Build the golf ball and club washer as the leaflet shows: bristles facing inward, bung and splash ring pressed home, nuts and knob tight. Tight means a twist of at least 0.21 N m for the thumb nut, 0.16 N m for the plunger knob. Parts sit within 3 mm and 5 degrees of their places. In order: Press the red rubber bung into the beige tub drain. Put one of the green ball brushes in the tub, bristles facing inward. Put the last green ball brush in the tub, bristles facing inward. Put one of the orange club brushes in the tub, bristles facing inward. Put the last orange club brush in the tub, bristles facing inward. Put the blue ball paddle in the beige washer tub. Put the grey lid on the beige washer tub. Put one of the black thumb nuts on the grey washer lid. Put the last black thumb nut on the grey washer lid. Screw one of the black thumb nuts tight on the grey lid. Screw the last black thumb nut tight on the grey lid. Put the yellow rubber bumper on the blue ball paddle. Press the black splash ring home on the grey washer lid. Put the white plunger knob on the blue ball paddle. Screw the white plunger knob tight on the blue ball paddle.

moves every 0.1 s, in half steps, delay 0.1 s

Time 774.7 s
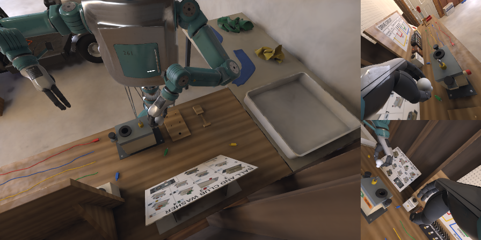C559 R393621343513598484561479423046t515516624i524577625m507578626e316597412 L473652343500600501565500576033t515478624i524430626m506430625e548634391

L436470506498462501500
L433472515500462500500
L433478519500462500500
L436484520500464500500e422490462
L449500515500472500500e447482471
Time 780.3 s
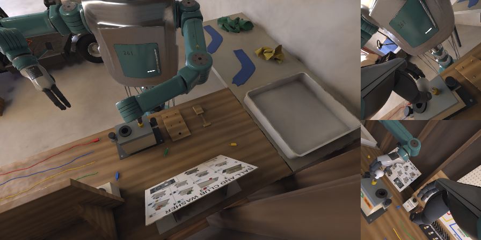C559 R393621343513598484561479423046t515516624i524577625m507578626e316597412 L453654348501600500554499416041t515482624i524427625m507426625e515604368

L499498498501390502500t500503500
L500498500499390503500
L500496500499396503500e573466527
L500494500499408503500e552448522
L498496501501418502500
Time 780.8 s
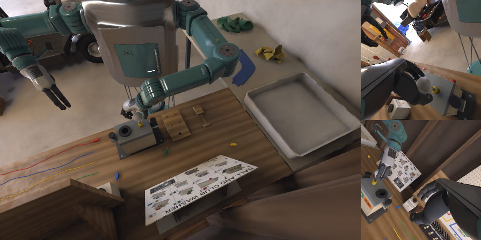C559 R393621343513598484561479423046t515516624i524577625m507578626e316597412 L453654348501600500600499505050t515486624i524421625m507421625e542598375

L499500503501422502500
L499500503501424502500e509494504
L501498502500422500500
L500500500500412500500
L496498497498400501500
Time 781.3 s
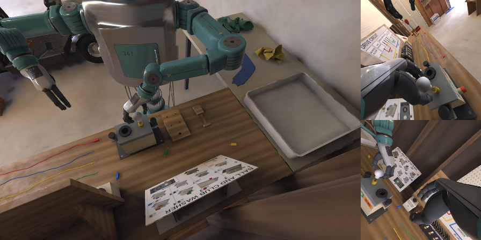C559 R393621343513598484561479423046t515516624i524577625m507578626e316598412 L453654348501600501572499570050t515486624i524421625m507421625e542595375

L496498497498394501500
L499498498498390501500
L499498498500390500500e404510471
L498500501499390498500
L498500501501390497500e391482482
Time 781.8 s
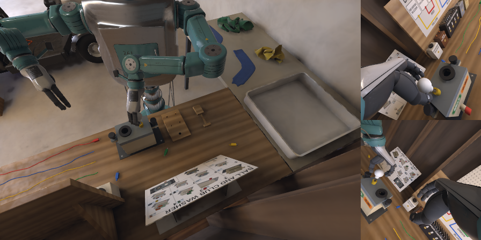C559 R393621343513598484561479423046t515516624i524577625m507578626e316597412 L453653348499600500482500598050t515486624i524421625m507421625e522598368

L499502503501390497500t500497500i500502500m500501500e393448490
L500500500501390497500t500491500i500507500m500507500e400452498
L500498500499392498500t500487500i500512500m500512500
L501498502499426498500i500511500m500511500
L501500502502474499500t500497500i499501500m500500499
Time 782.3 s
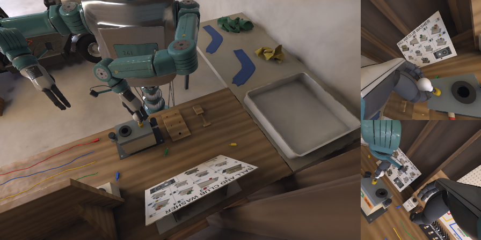C559 R393621343513598484561479423046t515516624i524577625m507578626e316597412 L453653348500600500412500547035t514479625i524429626m507429626e500593367

L500502500500532500500t502490497i499501499m500501498e518486500
L500502500500580500500t502484496i499504499m499504498
L500502500500604500500i499506498m499506498e566466502
L502500499500608500500t500486497i499509498m500509498
L500500500500608500500
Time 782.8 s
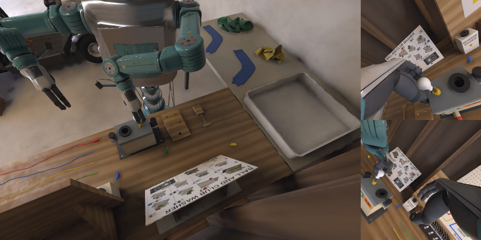C559 R393621343513598484561479423046t515516624i524577625m507578626e316597412 L453654348500600500458500591033t516476624i524428625m506428625e513588368

L501500502500608500500e599484516
L501500502501610502500m500507498
L500500500501610502500e596492529
L499500498501606502500
L499502498502602499500
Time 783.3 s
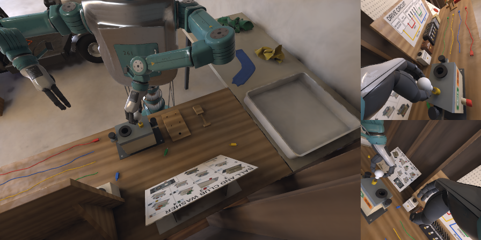C559 R393621343513598484561479423046t515516624i524577625m507578626e316597412 L453654348501600500552500585033t516477624i524428625m506428625e536585374

L501502497503590501500e534482518
L501500497501578502500
L501500497501570502500
L499500498500568500500e507536496
L499500498500572500500e510580493
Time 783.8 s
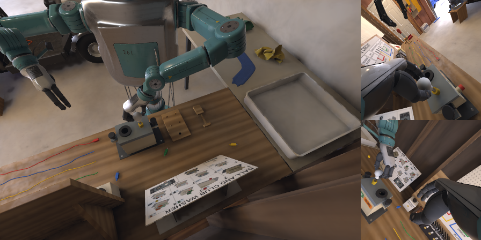C559 R393621343513598484561479423046t515516624i524577625m507578626e316597412 L453654348501600500595499530033t516477624i524429625m506428625e541585376

L500500500501576502500e496598488
L500500500501584502500t499485497
L500502500500596500500
L498500501500606500500
L498500501500610500500
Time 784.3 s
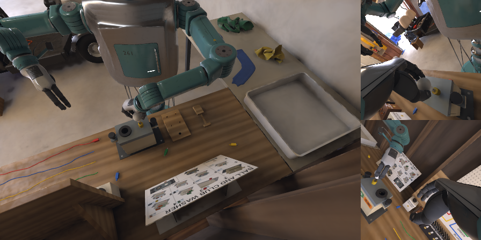C559 R393621343513598484561479423046t515516624i524577625m507578626e316597412 L453654348500600501588500453033t515477624i524429625m506428625e532602371

L500502500498610501500e394504474
L500502500497610499500e388484479
L500500500498610496500
L497500499498610496500
L500500500499588498500e415486501
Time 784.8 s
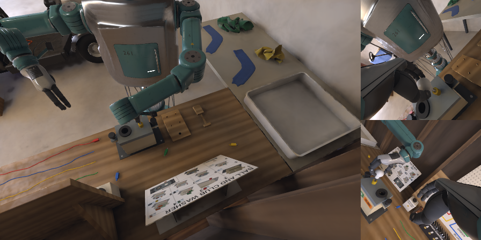C559 R393621343513598484561479423046t515516624i524577625m507578626e316597412 L453654348499600501509501400033t515477624i524429625m506428625e504602367

L500500500498546496500
hold
hold
hold
Lt499488497i500505499m500505499
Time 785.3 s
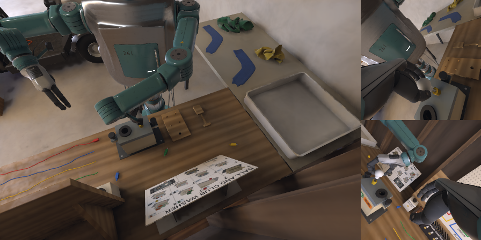C559 R393621343513598484561479423046t515516624i524577625m507578626e316597412 L453654348500600501489501401034t515477625i524429625m506429625e499600368

L500500500500494500500t500496500i500502500m500502500
L500500500500458500500t500501500i500499500m500499500
L502500499499418498500t500501500m500499500
L503500501500396500500t500501500i500498500m500498500e605508502
L503500501500390500500t501502500i500498500m500497500
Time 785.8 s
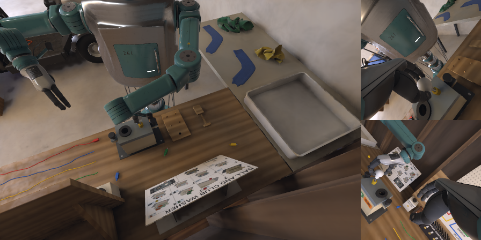C559 R393621343513598484561479423046t515516624i524577625m507578626e316597412 L453654348501600500537500407038t515479625i524427625m506427625e512602367

L500500500500388500500t501506500i500494500m500494500e616498519
L500500500501390502500t500507500i500494500
L502500499499390503500t500504500e602478531
L502498499498392501500
L500498500499404503500e559444526
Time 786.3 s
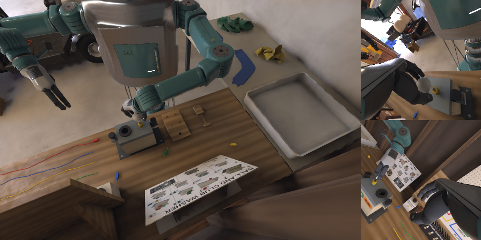C559 R393621343513598484561479423046t515516624i524577625m507578626e316597412 L453654348501600500598499480050t515486625i524421625m506421625e538597373

L500500500499418503500
L500500500501426502500
L498500501501430502500e495432507
L499500503500434500500
L500500504500434500500
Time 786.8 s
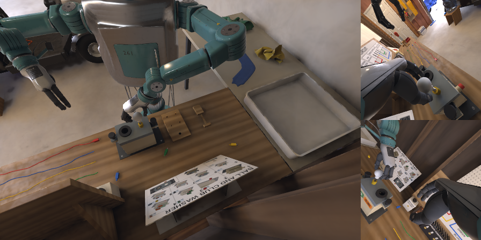C559 R393621343513598484561479423046t515516624i524577625m507578626e316597412 L453654348501600500589499546050t515486625i524421625m506421625e540581376

L501500502500424500500
L501498497501410502500
L498498496499400503500e448506478
L497500499498394501500
L497498499499390498500
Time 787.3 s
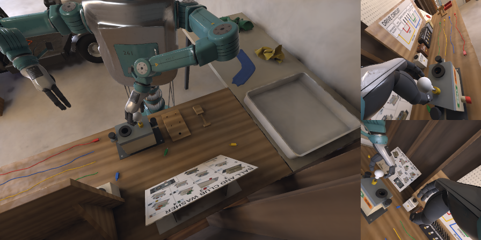C559 R393621343513598484561479423046t515516624i524577625m507578626e316597412 L453654348499600500528500596050t515486625i524421625m506421625e530583372

L500500500499388498500e401510475
L500500500499388498500
L500500500502390499500e406520488
L498500501502390499500t500493500i500506500m500505500e410516495
L499500503501390497500t500487500i500511500m500511500e424544497
